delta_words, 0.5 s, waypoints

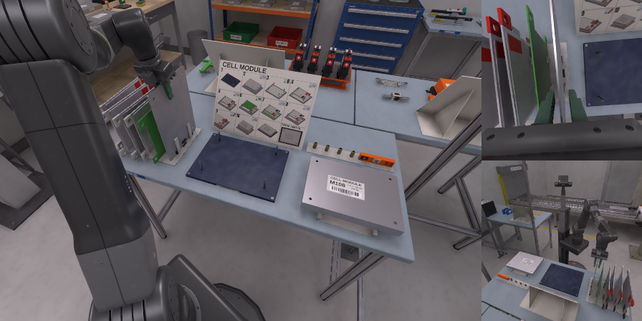R -255 410 676, 7 98 20, 94 0 -33, 22. Base. Head -50 48. Camera 667, 0 74 67, 100 0 0

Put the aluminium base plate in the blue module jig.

R left 18 up 7 near 50 tipaway 24 tipright 9 B500500500 E503500
